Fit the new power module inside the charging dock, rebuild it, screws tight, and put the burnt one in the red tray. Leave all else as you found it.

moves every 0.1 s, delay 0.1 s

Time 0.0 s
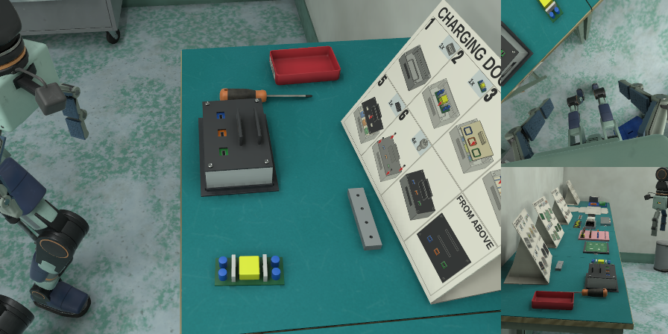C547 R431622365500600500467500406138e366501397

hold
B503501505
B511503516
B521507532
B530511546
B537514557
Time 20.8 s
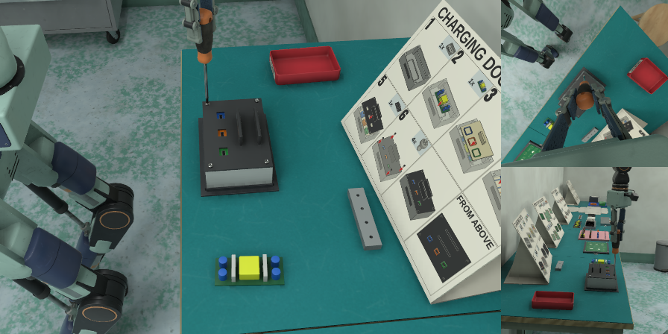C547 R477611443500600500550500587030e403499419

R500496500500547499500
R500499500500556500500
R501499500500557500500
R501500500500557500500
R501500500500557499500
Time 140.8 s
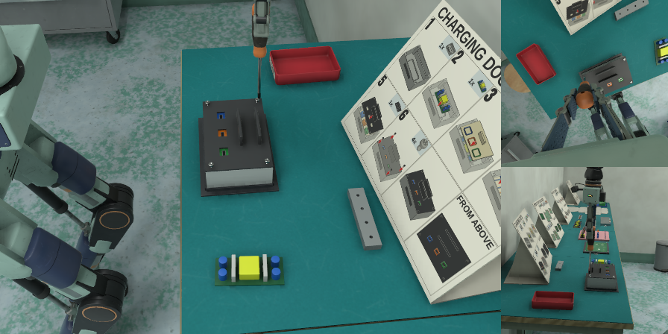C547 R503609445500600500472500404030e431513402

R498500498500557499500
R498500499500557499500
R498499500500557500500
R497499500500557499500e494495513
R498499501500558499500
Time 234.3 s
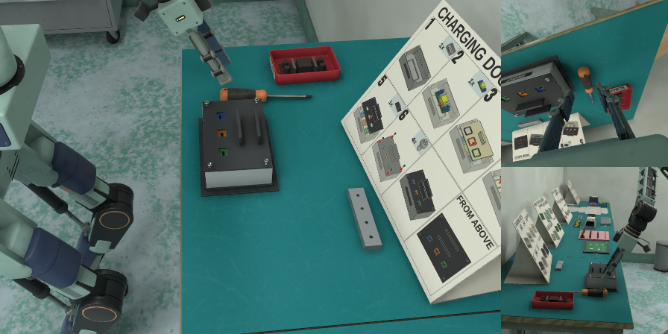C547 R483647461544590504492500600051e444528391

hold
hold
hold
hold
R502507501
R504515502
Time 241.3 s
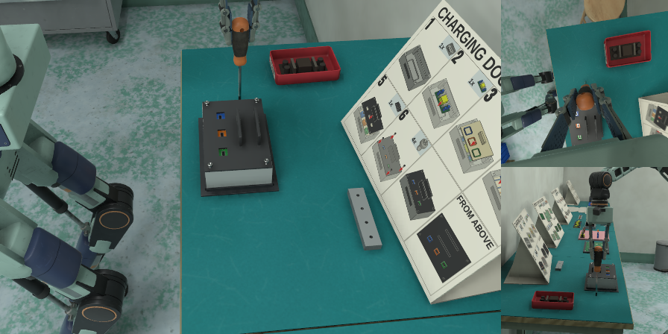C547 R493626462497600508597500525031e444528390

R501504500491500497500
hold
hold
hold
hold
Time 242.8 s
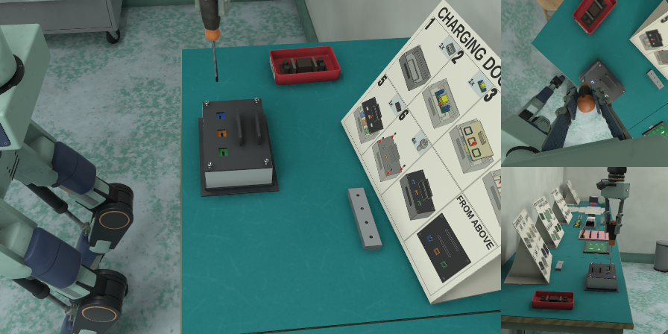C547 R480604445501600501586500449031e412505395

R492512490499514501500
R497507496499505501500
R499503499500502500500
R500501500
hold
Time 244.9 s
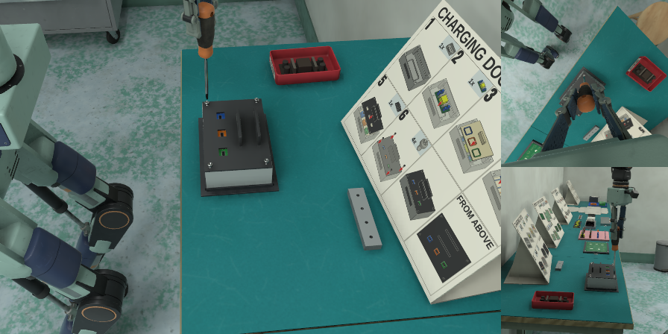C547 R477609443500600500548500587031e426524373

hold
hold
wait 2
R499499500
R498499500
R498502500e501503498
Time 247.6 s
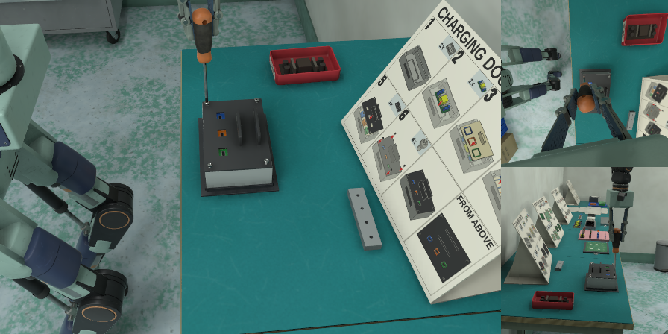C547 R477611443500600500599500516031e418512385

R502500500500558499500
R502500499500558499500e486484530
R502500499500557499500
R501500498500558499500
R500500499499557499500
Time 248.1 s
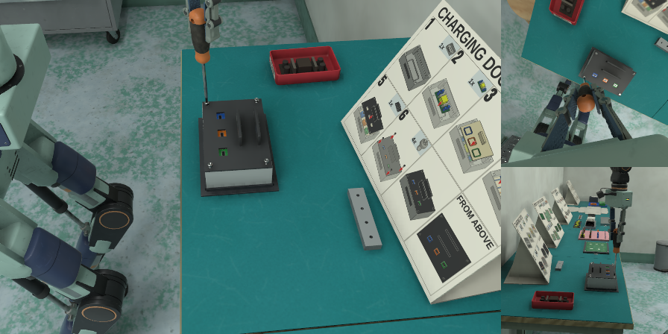C547 R478611443499600501558501419031e410503401

R500501499499558499500e492494520
R500501498500558499500
R500501497501557499500
R499501499500557499500
R499502500500557499500
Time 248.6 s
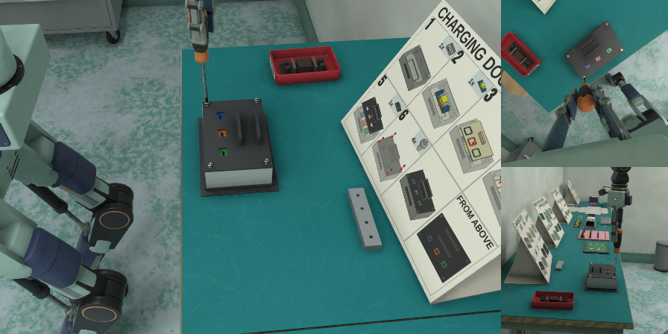C547 R478611441499600500453500412031e407500411

R499502500500557499500
R499502500500559499500
R498502500500558498500e495498505
R498502500500557498500
R499502500501558498500
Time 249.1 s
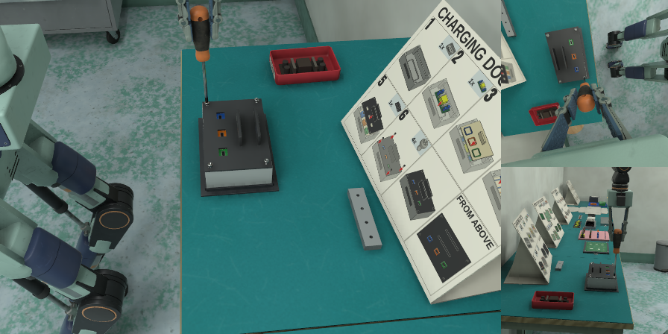C547 R477611441499600499400499502031e404499415

R500501501500554499500
R500496502500534499500
R500491500500507499500
R501492499500477499500
R501497499500453500500
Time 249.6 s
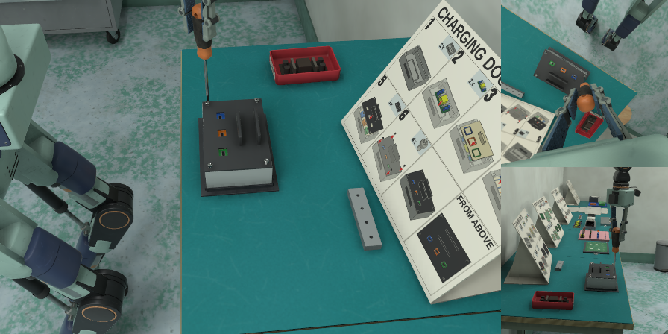C547 R477609442500600500416500555031e402499418

R502500499500443501500
R502500499500442501500
R502500499500443500500e504502492
R502500500500443500500
R502500500500442500500
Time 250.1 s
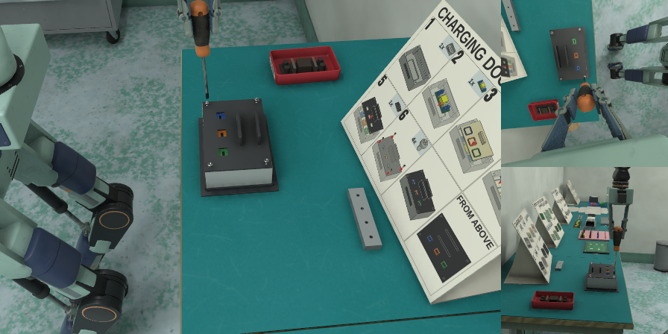C547 R478609441500600500411500454031e404499414

R502500502500442501500
R502500502500443501500e507503488
R502500502500442500500
R500500501500442500500e506503486
R499501502500443501500
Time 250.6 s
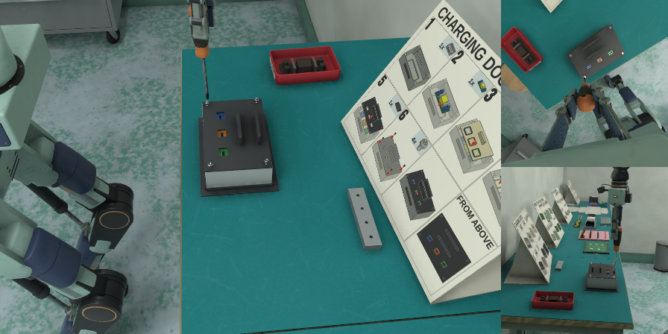C547 R479609442500600500502500400031e406501409

R500501502500442501500
R500500502500442500500e508507480
R498500502500443500500
R498501501500443501500e512512473
R498501501500443501500
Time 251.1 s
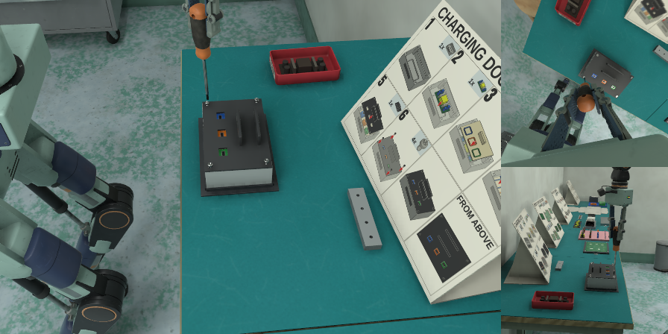C547 R478609443500600500591500458031e412505396

R498500501500443501500e515517469
R498500500500444500500
R498501500500442500500
R498500499500442501500e519525469
R498501499500447501500
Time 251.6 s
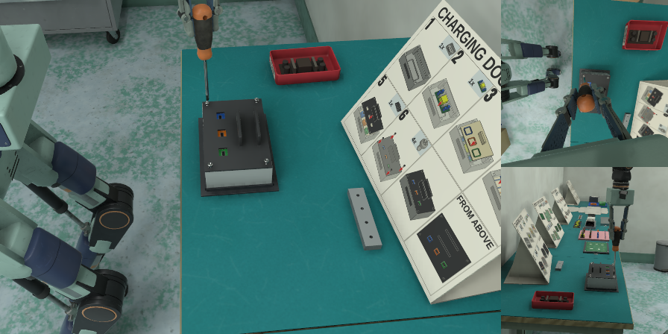C547 R477609443500600500578500562031e420516379

R499505499500468500500
R499507500500489500500
R500505501
R500504500500500500500
hold
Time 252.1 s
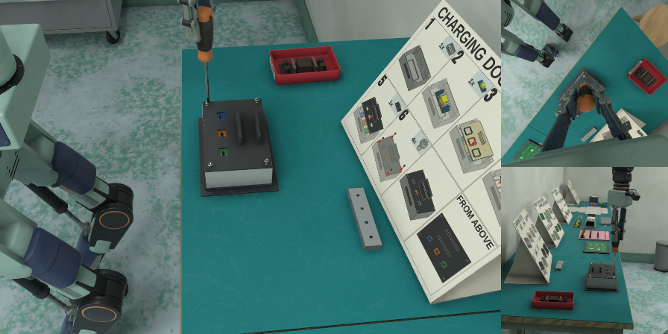C547 R476610443500600500548500588031e424520376

hold
R501503501500525500500
R502503502500550500500
R502503502500558500500e486477528
R502503502500559499500
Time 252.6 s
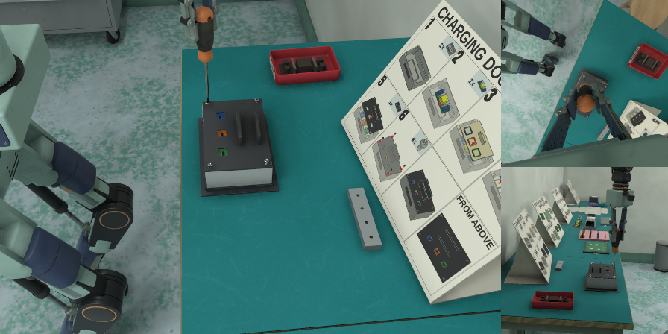C547 R477610444500600500582500557031e419513384

R503503501500559499500
R504501500499559499500
R504501499499559499500e487485530
R503501498499559498500e488488527
R503501498499558498500
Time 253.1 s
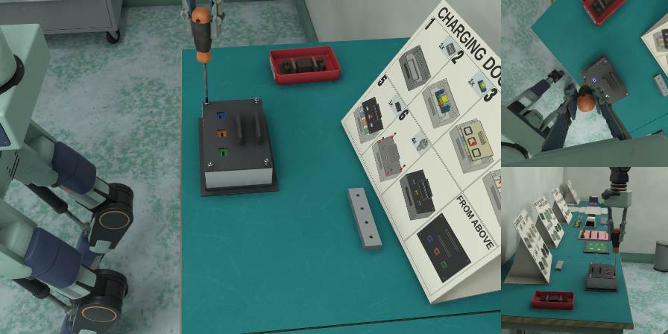C547 R479611443499600500588501452031e412505399

R503501497499559498500
R502501497499557498500
R501501497499557498500
R501501497499558498500e492496514
R500501497500558498500
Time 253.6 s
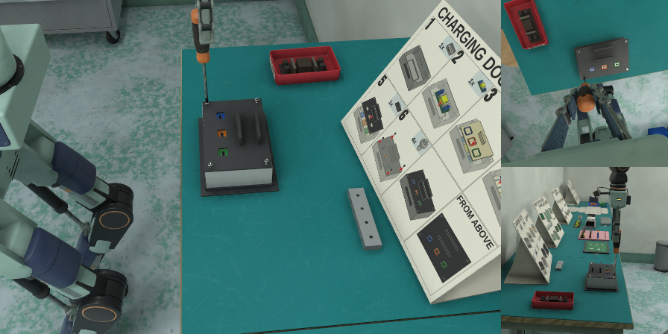C547 R479611442499600500495500400031e409501409

R499501497500557498500
R499502498499558498500
R499502499499558498500
R498502499500558498500
R498502500500557498500
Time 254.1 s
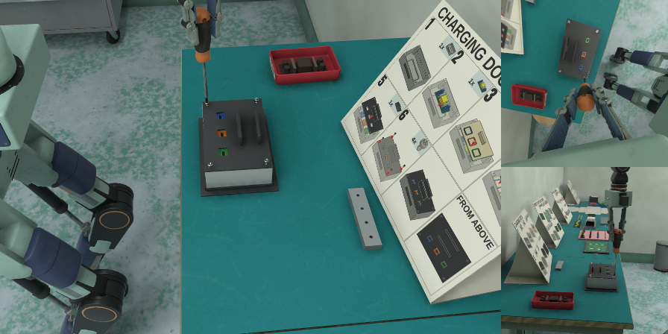C547 R478612441499600500408499460031e405500415

R498501501499557498500
R499501501499558498500
R499501501500555498500
R500496501500534498500
R501491501500508498500
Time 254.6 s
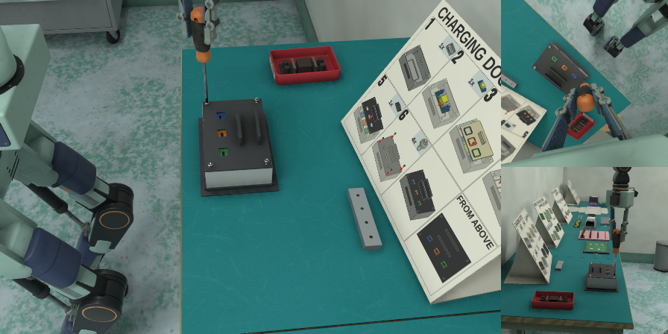C547 R476612441498600501418498558031e403499418

R502492499499477499500e495498498
R501496498499453500500e502500494
R503500498500444501500
R503500500500443501500
R504500501500442500500
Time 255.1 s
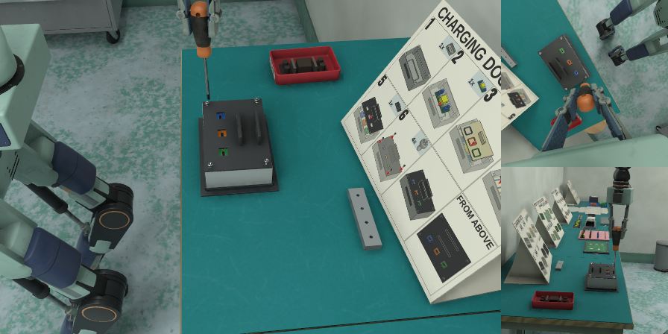C547 R477609440500600500400500496031e403499416

R504500500500441500500
R503500501500442501500
R502500502500442501500e506502491
R502501503500442501500
R502500503500442500500
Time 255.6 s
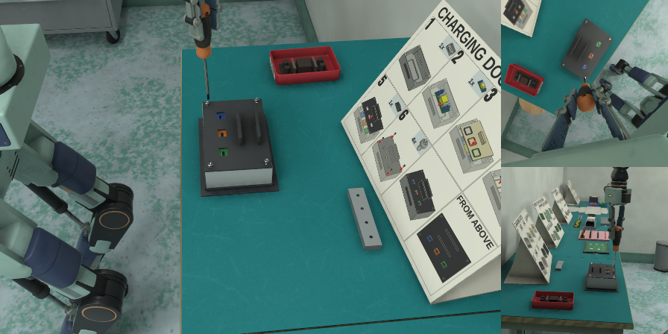C547 R479609441500600500459500409031e406500412

R501500504500443500500e504503490
R499500503500442501500e505504487
R499500502500442501500
R499501503500443501500e506504484
R498501503500442500500
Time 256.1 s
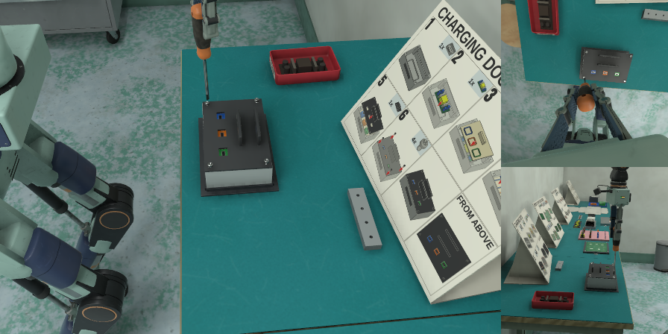C547 R479609443500600500563500423031e409502406

R497500502500443500500e507506479
R496500502500443501500
R497501500500443501500
R497501500500442501500e513515469
R496500499500442501500
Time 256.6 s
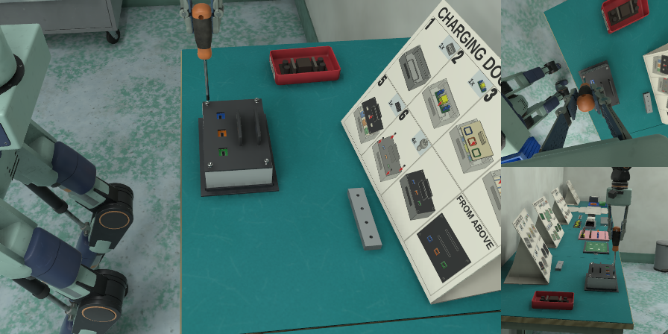C547 R478609444500600500597500522031e414507392

R497500498500443501500
R498501498500446500500
R499506499500467500500
R499509500
R500507501
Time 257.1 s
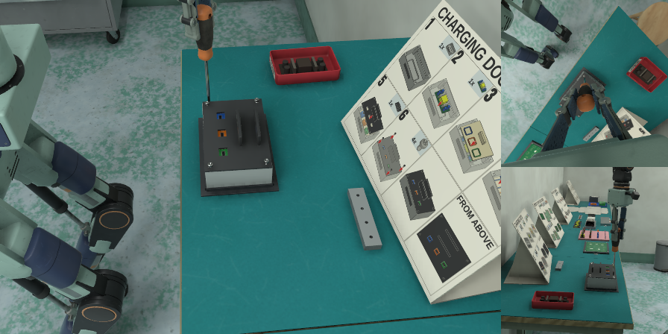C547 R476610443500600500548500588031e420515381

R500506500500500500500
hold
hold
R500498500
R500492500
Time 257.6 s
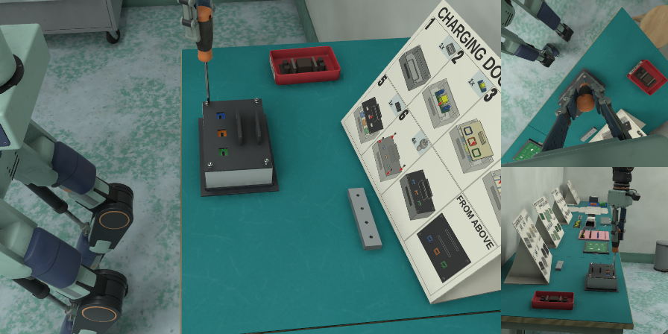C547 R476610443500600500547500588031e420515381

R498493500
R497499501
R499502501
R500503500
R500506500
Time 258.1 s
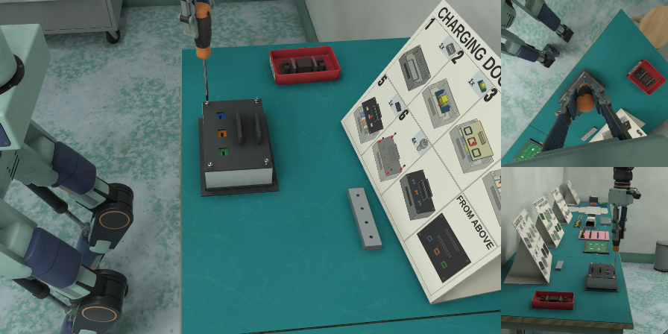C547 R476609443500600500548500588031e419515381

R500508500
R500505500
R500502499500500500500
hold
hold
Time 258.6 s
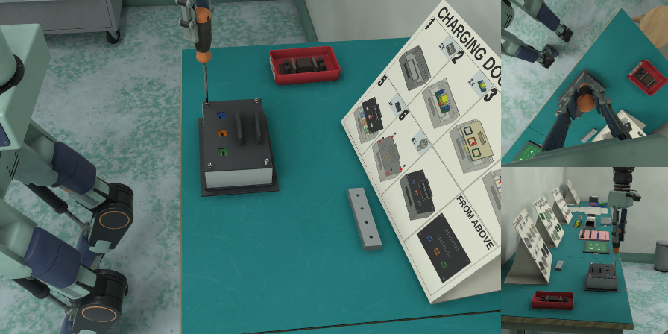C547 R476611444500600500548500588031e420515380

R501503502500524500500
R502503503500549500500
R503504504499558500500e488481532
R504504503500558499500e490484531
R504503501500559499500e489485529
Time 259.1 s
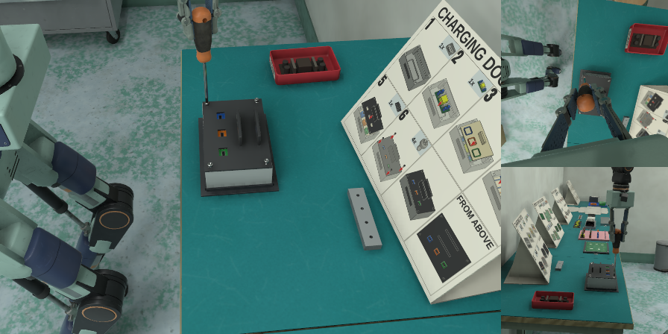C547 R477611445500600500596501526031e415507393

R505503500500558499500
R505503500500558499500
R504503499500559498500
R504503498500559498500
R503503497500558498500
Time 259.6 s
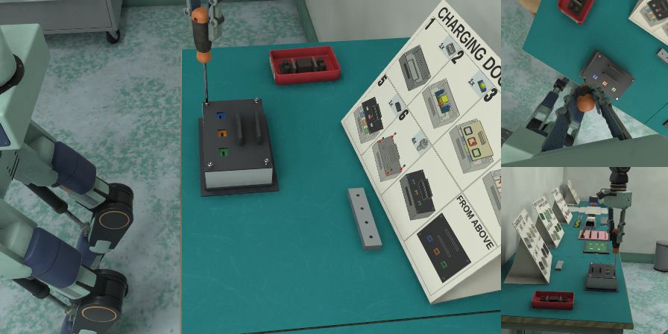C547 R479612444499600500568500426031e411502406

R503503496500559498500e494497512
R502502496500559498500
R501502496500559498500
R500502496500559498500
R499502497500559498500
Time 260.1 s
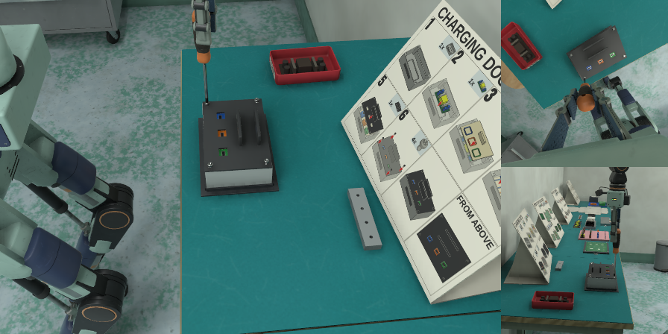C547 R479612441499600500464500407031e408501413

R499502497500559498500
R498502498500559498500
R497502499499558498500
R497502500499558498500
R497502500500558498500
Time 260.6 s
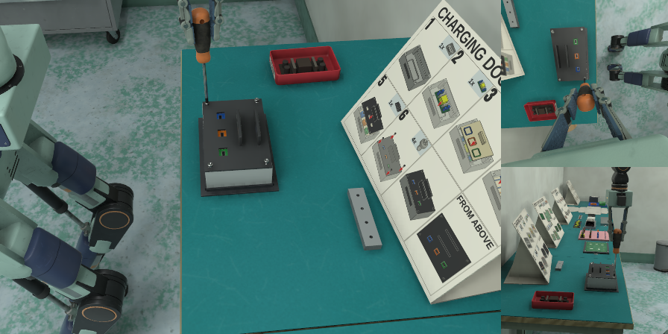C547 R477612440499600500400499490031e404500417

R497502500500559498500
R497501502499555498500
R499496502499535499500
R501492500500508499500
R502492498500478499500
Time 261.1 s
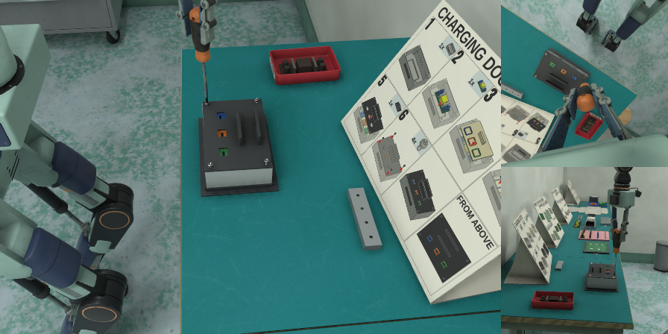C547 R476610441500600500419500558031e401499420

R503496499500454500500e502500495
R505500499499444501500e507501492
R505501499500443501500
R504500501500443500500
R504500502500442500500
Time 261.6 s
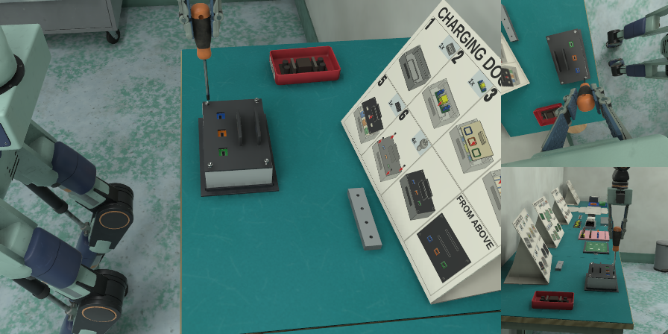C547 R478609440500600500407500464031e403499417

R504500503500442500500
R504500503500443501500e506502492
R502500503500443501500e507502490
R501500504500442500500
R501500505500442500500
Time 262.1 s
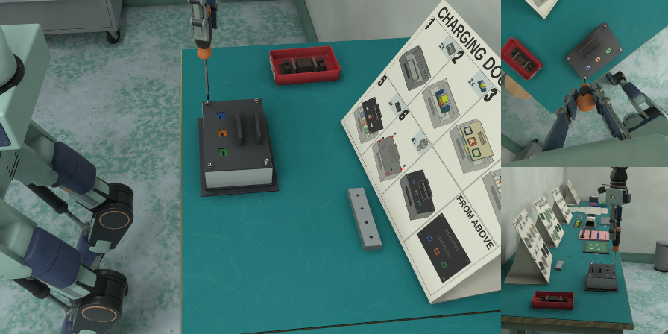C547 R480609442500600500491500400031e406500413

R500501505500442501500
R499501504500442501500e505503489
R497500504500443500500e503503487
R496500503500442500500
R496500502500441501500
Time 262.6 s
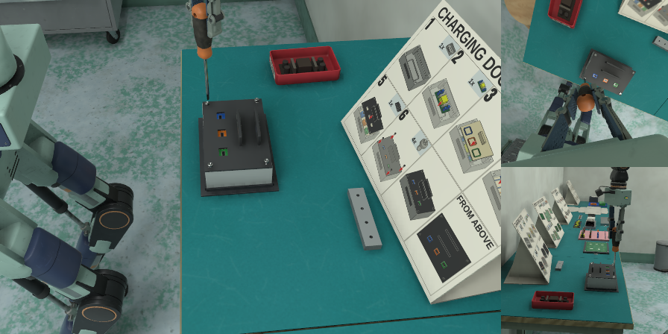C547 R479610444500600500585500447031e408501408

R495500501500442501500
R495500500500443500500e505506479
R495501500500442500500
R496501498500442501500
R496500498500442501500
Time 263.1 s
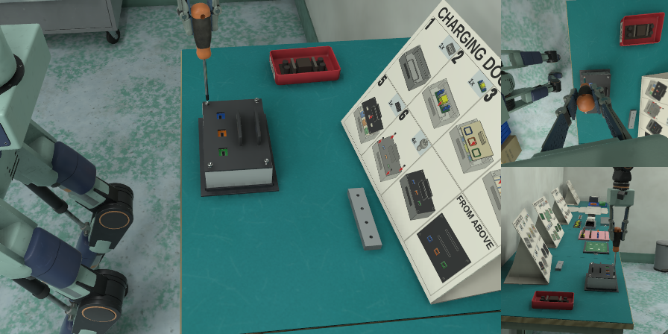C547 R476610444500600500585500553031e412505395

R497501497500447501500
R498505498500467500500
R499509499500489500500
R500507501
R500504500500500500500
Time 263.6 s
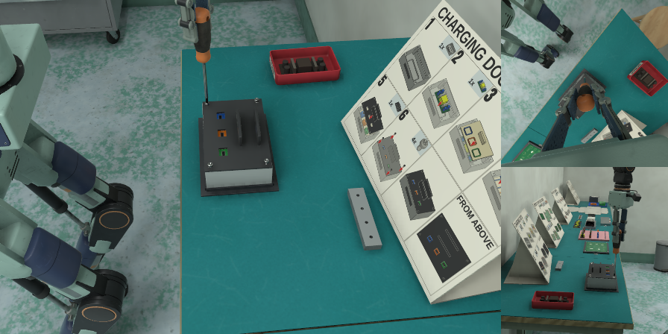C547 R475611444500600500548500588031e416510387

hold
hold
R501504501500525500500
R502504503500550500500
R503504504500559500500e490486531
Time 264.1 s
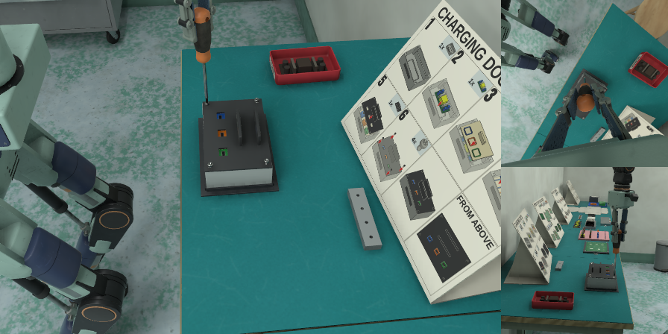C547 R476611444500600500575500566031e413507393

R504504503500559499500e492489528
R505504502500559499500
R505504501500559499500
R505503499501560499500
R505503498501559499500
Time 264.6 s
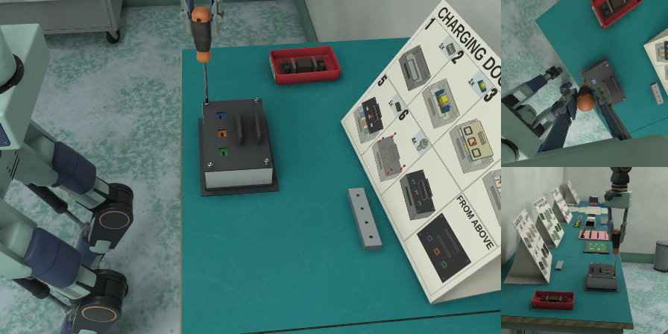C547 R478612445499600500592501462031e410502407

R504503498500559499500
R503503497500559499500
R502503496500559498500e495498508
R502503496500559498500
R501503496501560499500
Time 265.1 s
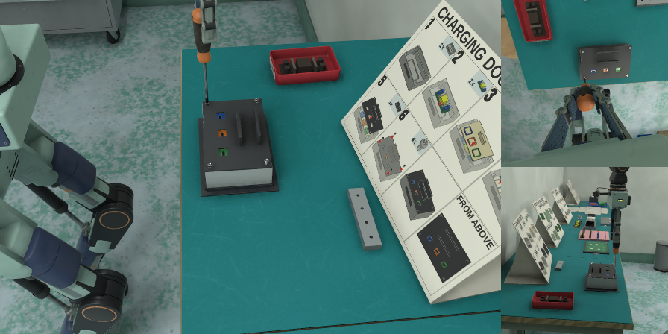C547 R480612443499600500508500400031e408501412

R500503496500560499500
R498503497500559498500
R498503497500559498500
R497503497500560498500
R497503498500559499500
